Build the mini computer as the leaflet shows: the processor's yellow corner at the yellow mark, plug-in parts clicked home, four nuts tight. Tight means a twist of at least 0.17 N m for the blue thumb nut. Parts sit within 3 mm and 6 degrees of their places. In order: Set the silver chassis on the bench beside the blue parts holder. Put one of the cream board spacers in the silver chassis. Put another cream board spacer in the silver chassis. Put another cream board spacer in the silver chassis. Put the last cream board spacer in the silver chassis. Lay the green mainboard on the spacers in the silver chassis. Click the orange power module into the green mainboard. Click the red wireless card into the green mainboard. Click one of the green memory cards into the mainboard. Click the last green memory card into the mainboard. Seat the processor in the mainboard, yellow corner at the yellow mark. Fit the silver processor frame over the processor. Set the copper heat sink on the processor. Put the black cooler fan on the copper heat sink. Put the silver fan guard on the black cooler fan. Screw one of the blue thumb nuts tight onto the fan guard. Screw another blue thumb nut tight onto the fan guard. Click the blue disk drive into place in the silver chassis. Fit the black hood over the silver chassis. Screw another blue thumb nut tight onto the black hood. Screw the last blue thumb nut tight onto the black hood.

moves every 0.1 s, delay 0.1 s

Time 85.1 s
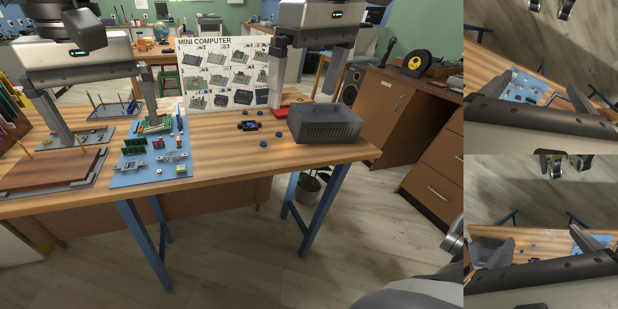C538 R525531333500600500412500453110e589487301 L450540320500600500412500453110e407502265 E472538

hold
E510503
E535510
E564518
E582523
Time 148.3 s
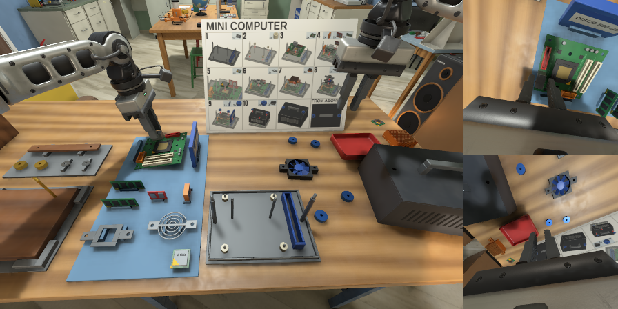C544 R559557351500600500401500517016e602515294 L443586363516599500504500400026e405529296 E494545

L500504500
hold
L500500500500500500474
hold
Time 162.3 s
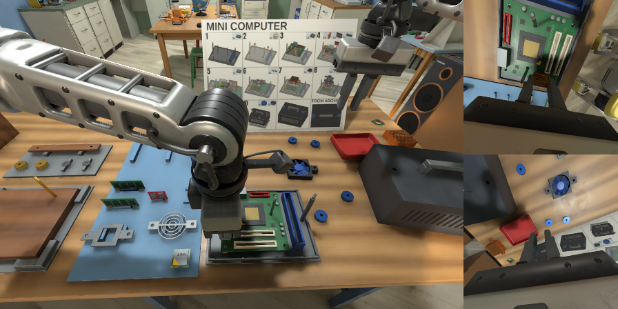C544 R559557351500600500401500517016e602515294 L493584295502600500503500400027e421514301 E494545

hold
L500502500
L500498499
L500497499
L500497500
hold
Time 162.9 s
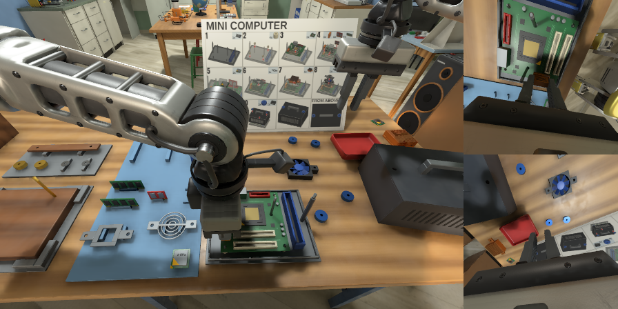C544 R559557351500600500401500517016e602515294 L493583294502600500503500400027e421514301 E494545

hold
hold
L500502500
L500504501500500500515
L500503501500500500505
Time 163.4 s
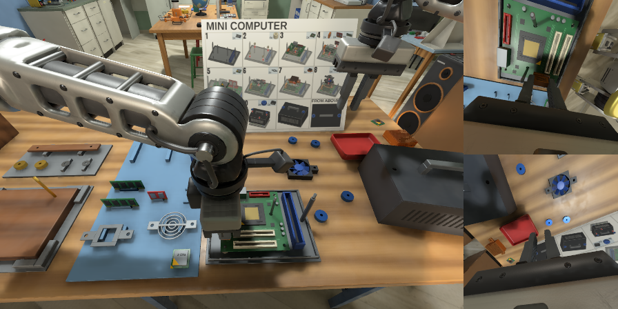C544 R559557351500600500401500517016e602515294 L493584294502600500503500400027e421514301 E494545

hold
hold
L500499499
L500491499
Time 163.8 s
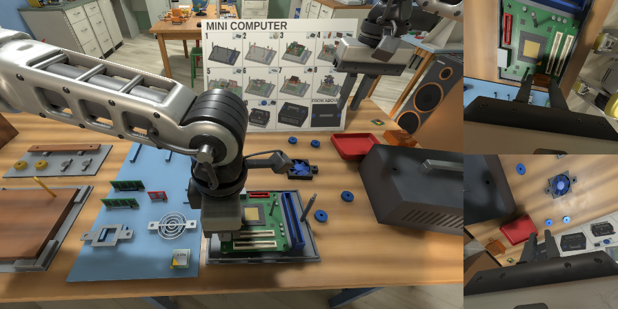C544 R559557351500600500401500517016e602515294 L493584295502600500503500400032e421515301 E494545

L500480500e497485496
L499468500
L499459501
L499453501
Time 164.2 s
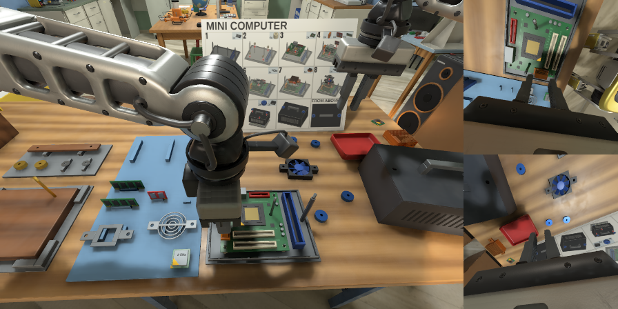C544 R559557351500600500401500517016e602515294 L493574294502600500503500400032e420509300 E494545

L497453502500500500484
L484464509
L470479516
L461499520499500501500
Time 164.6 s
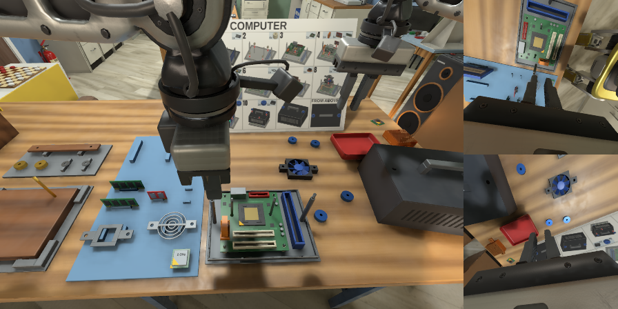C544 R559557351499600500401500517016e602515294 L488557297502600501503500400016e416502296 E494545

L459515521
L460525521
L461527520500500501500
L464528519e475516487
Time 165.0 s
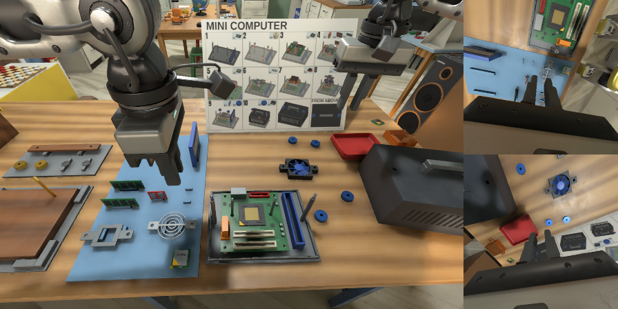C544 R559557351500600500401500517016e602515294 L471563306501600500503500400016e401508291 E494545

L468527517
L474525513501500501500
L481523510
L489519506500500501500
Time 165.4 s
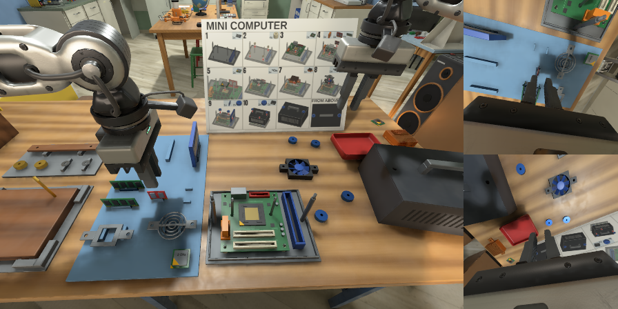C544 R559557351500600500401500517016e602515294 L458574312501600500503500400016e392515285 E494545

L495515502
L499508500
hold
hold
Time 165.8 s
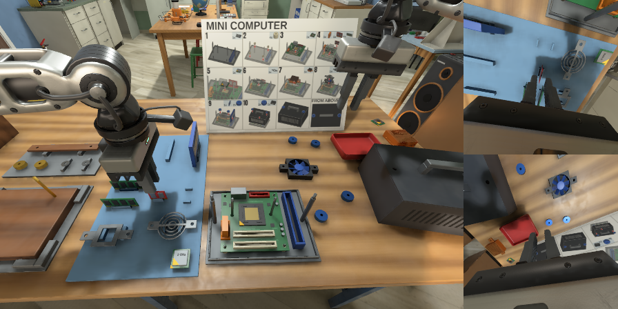C544 R559557351500600500401500517016e602515294 L456579313500600500503500400016e390518285 E494545

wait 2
L501505500
L501511500
L500514501
L500514501
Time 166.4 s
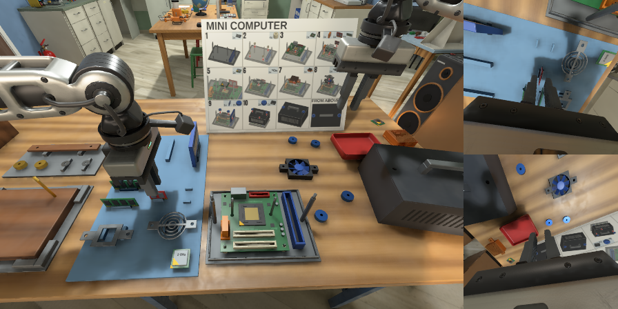C544 R559557351500600500401500517016e602515294 L456582313500600500503500400016e390519285 E494545

L500511500
L499508500
L499504500
hold
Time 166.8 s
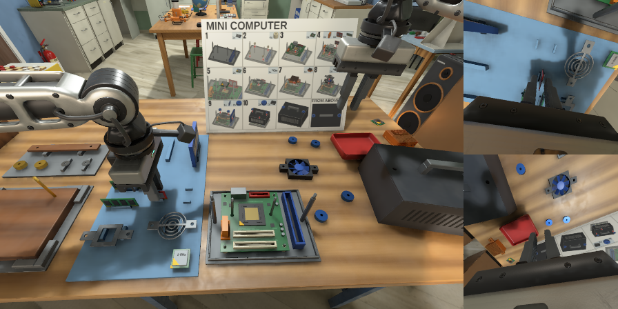C544 R559557351500600500401500517016e602515294 L456587313500600500503500400016e390522286 E494545

hold
L500500500500499500484
hold
L500500500500500500500
hold
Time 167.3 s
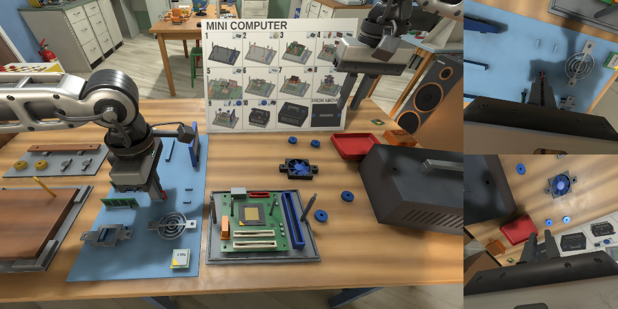C544 R559557351500600500401500517016e602515294 L456587313500600500504500400002e390522286 E494545

hold
hold
L502490500
L506480501
L519475501
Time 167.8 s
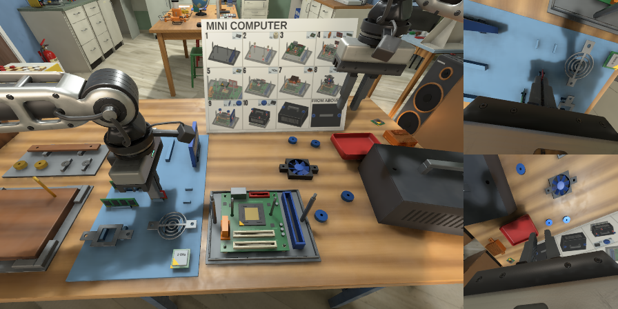C544 R559557351500600500401500517016e602515294 L456585313500600500504500400002e391521286 E494545

L533476500e525483517
L544477501
L550480501
L552483500
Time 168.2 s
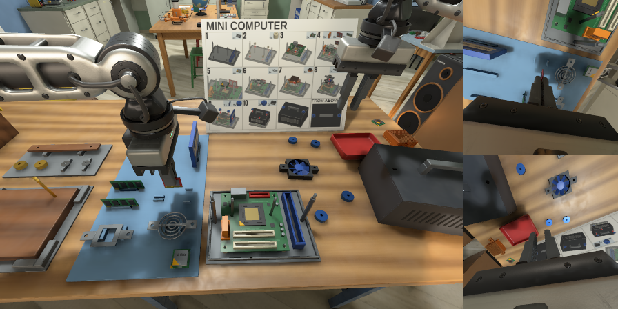C544 R559557351500600500401500517016e602515294 L469575314500600500504500400002e400515292 E494545

L552486499
L553489499
L553493500
L549502500500501499500
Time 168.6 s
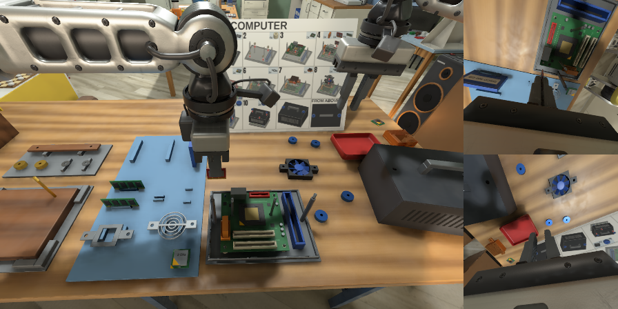C544 R559557351500600500401500517016e602515294 L491569314499600499504499400002e421511300 E494545

L542512500
L526522499
L512527499
L503524500
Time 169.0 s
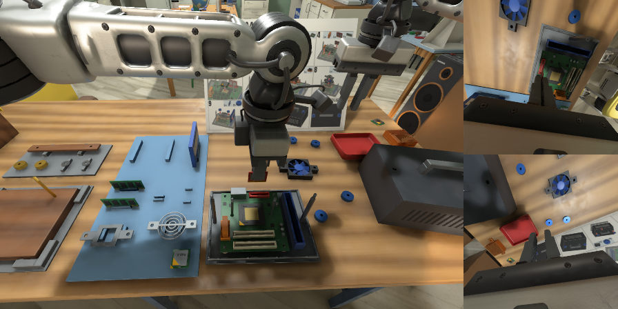C544 R559557351500600500401500517016e602515294 L509573313500600499503499400002e437514304 E494545

L501516500
L500508500
hold
hold
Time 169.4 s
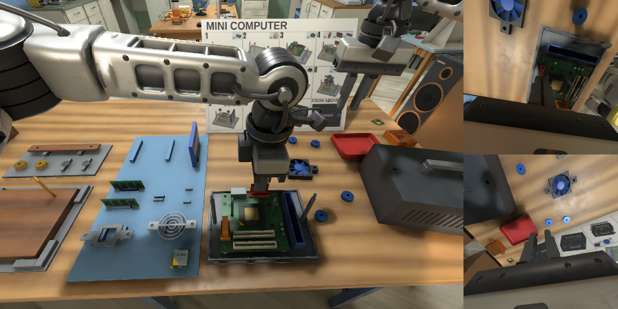C544 R559557351500600500401500517016e602515294 L510580313500600499503499400002e438518304 E494545

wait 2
L501502500500499499500
L502504500
L502505500499499499500
L501504499
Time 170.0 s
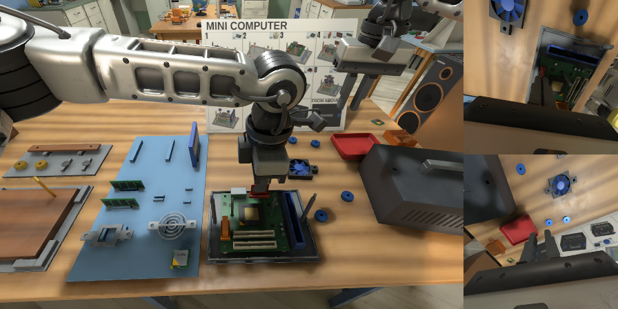C544 R559557351500600500401500517016e602515294 L510581313501600499504499400002e438518304 E494545

L500504499
L501504500
L501503500
hold
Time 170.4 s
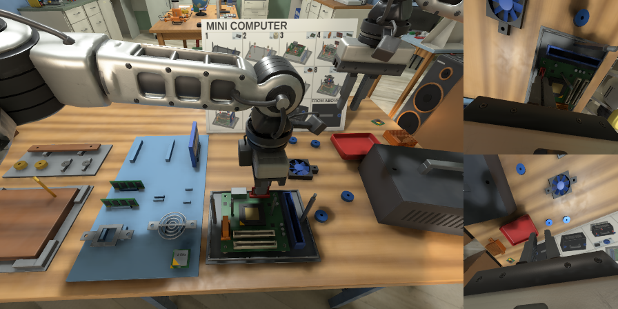C544 R559557351500600500401500517016e602515294 L510583313501600499505499400002e438519305 E494545

hold
L501505500
L500507500
L500508500
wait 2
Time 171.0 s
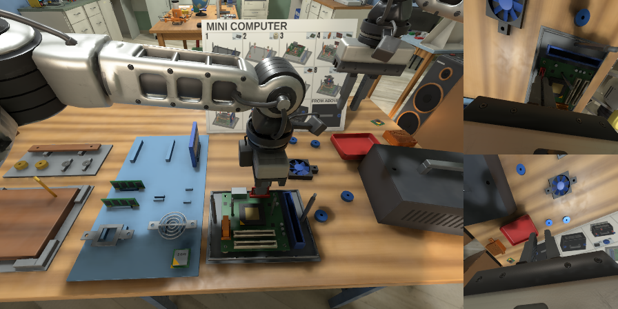C544 R559557351500600500401500517016e602515294 L510583314501600499505499400002e439519305 E494545

L500507500
L500503500
L500499500e499495499
Le499494499
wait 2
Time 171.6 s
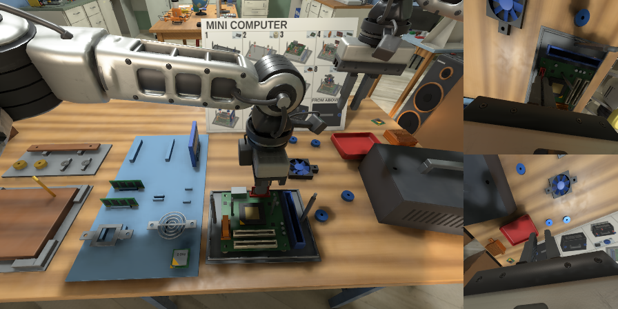C544 R559557351500600500401500517016e602515294 L510582313501600499505499400002e438517304 E494545

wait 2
L500502500
L500504500500500500514
L500504500500500500507
L500504500
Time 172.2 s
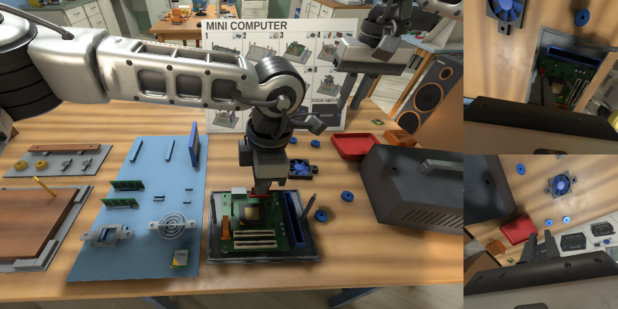C544 R559557351500600500401500517016e602515294 L510583313501600499505499400002e439518304 E494545

hold
hold
hold
L500498500
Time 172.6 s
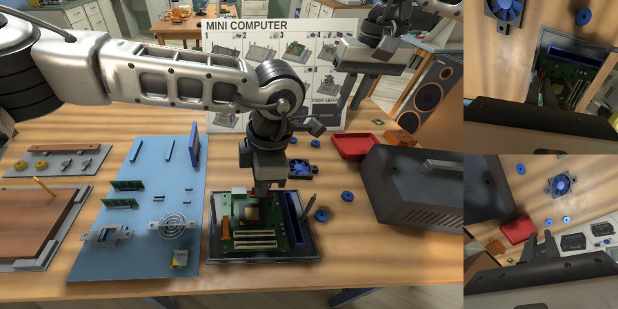C544 R559557351500600500401500517016e602515294 L510584313501600499505499400008e439518304 E494545

L500489500
L498478501
L490470501
L480468502500500500507
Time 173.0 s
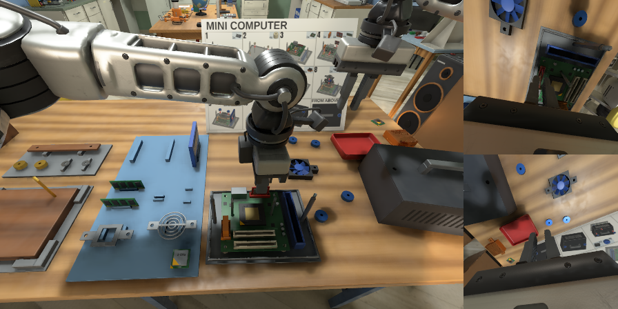C544 R559557351500600500401500517016e602515294 L510579313501600499505499400008e438516304 E494545

L464478504
L452491505
L445499504
L444502504500500501500
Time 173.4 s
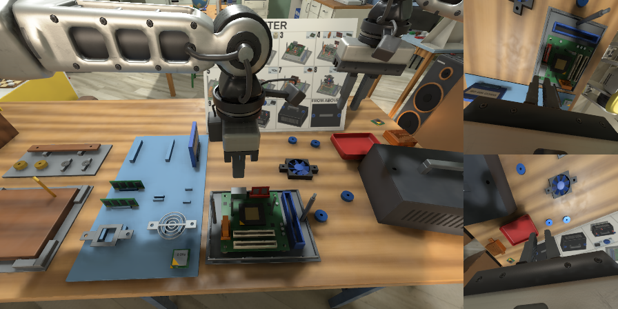C544 R559557351500600500401500517016e602515294 L496570315502600499505499400016e424512301 E494545

L444503505
L444503506
L444504505
L444505504500500501500
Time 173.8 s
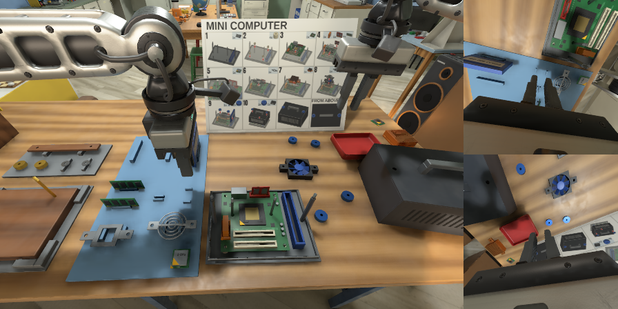C544 R559557351500600500401500517016e602515294 L472571317501600499505499400015e403514293 E494545

L445507505
L448508505e469505472
L456511504500499501500
L466512504
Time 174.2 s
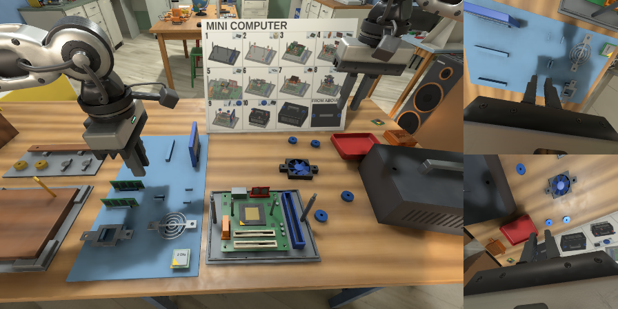C544 R559557351500600500401500517016e602515294 L449574319501600499505499400015e387517281 E494545

L479514502500500501500
L489513502
L496508500
L499503500
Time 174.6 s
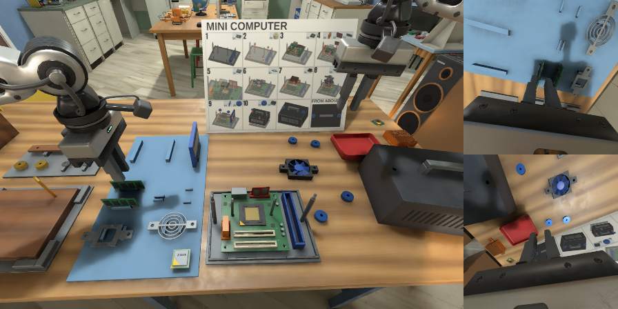C544 R559558351500600500401500517016e602516294 L438579320500600500505500400015e381521276 E494545

hold
hold
hold
L500504500
L500510501
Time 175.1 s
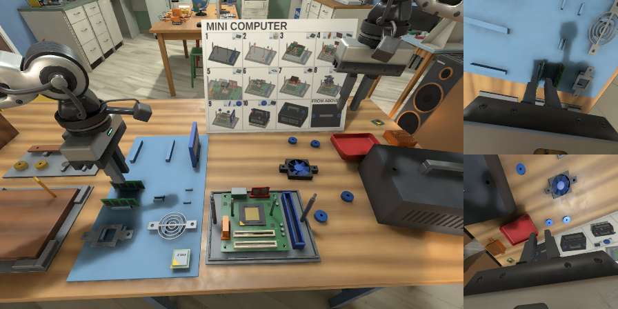C544 R559558351500600500401500517016e602516294 L438580320500600500505500400015e381521275 E494545

L500514501
L500514501
L500512500
L499508500
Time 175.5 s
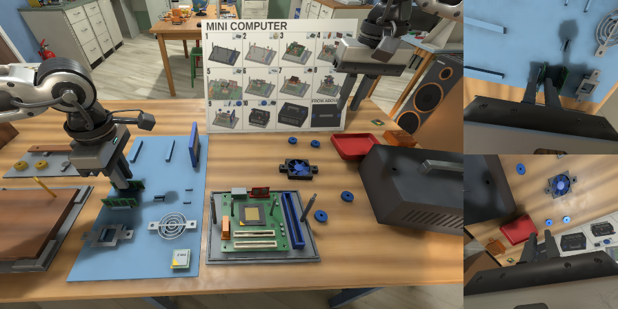C544 R559558351500600500401500517016e602515294 L438586320500600500505500400015e381523276 E494545

L500504500
hold
L500500500
L500500500500501500484
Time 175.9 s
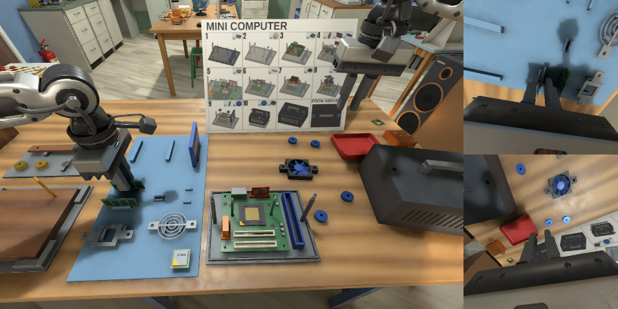C544 R559558351500600500401500517016e602515294 L438587320500600500505500400015e381524276 E494545

hold
hold
hold
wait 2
L501491500
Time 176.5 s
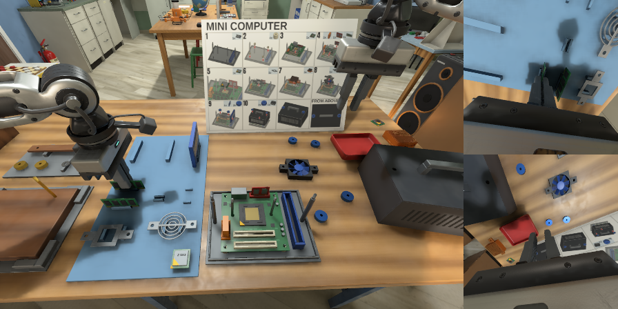C544 R559558351500600500401500517016e602515294 L438587320500600500504500400002e381524276 E494545

L504481499
L513472495
L523469491
L532471487
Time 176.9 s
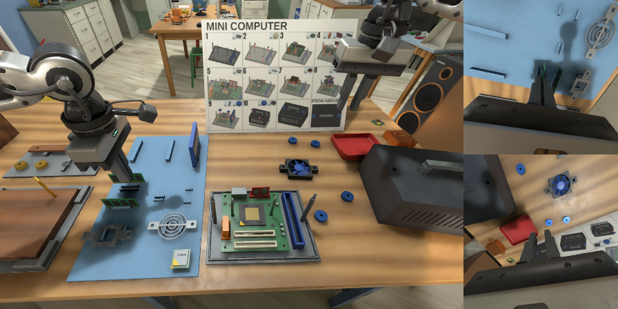C544 R559557351500600500401500517016e602515294 L442579319500600500504500400002e382521277 E494545

L537474485e519481516
L540476483
L542478481
L544480481
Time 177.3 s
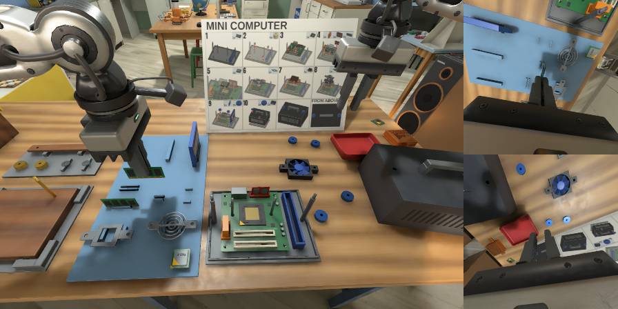C544 R559557351500600500401500517016e602515294 L458567312499600500504500400002e390514283 E494545

L546482481
L548484481
L549486481499501500500
L549490481e544484515
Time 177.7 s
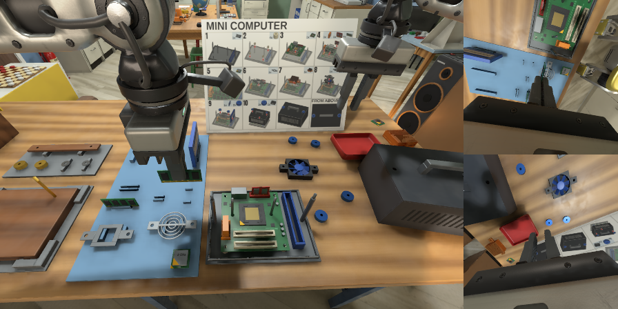C544 R559557351500600500401500517016e602515294 L478560304499600500504500400002e404507292 E494545

L549496480e545486512
L546507482
L541519484
L531531488
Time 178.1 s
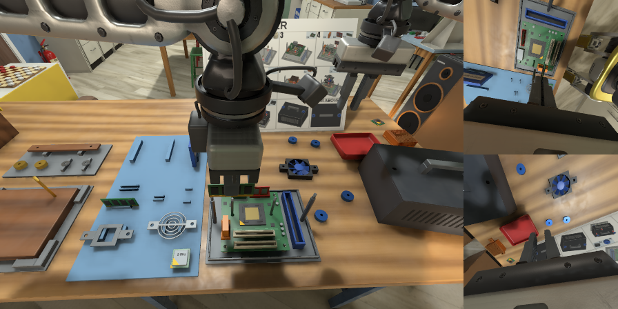C544 R559557351500600500401500517016e602515294 L498560296499600499503499400002e424502298 E494545

L520537491
L510535495
L504530498
L501522500
